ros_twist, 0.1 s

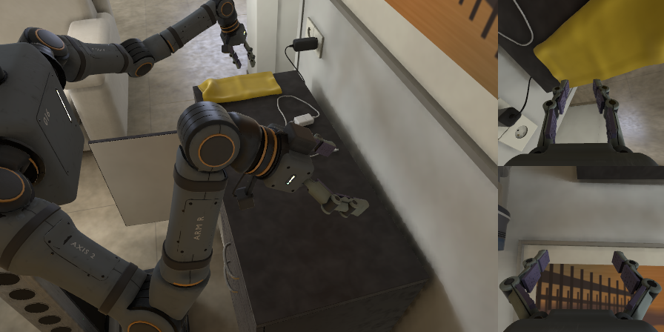R 598 -298 1265, 85 0 -53, -1 100 -1, 106. L 614 550 961, 32 4 -95, -85 45 -27, 44. Camera 388 -619 1671, 13 67 -73, 98 -21 -1

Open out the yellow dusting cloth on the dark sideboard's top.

right_twist: {linear: {x: 0.000, y: 0.000, z: 0.000}, angular: {x: 0.00, y: 0.00, z: 0.00}}
right_gripper: {position: 0.106}
left_twist: {linear: {x: -0.033, y: 0.022, z: -0.007}, angular: {x: -0.42, y: -0.03, z: 1.22}}
left_gripper: {position: 0.044}
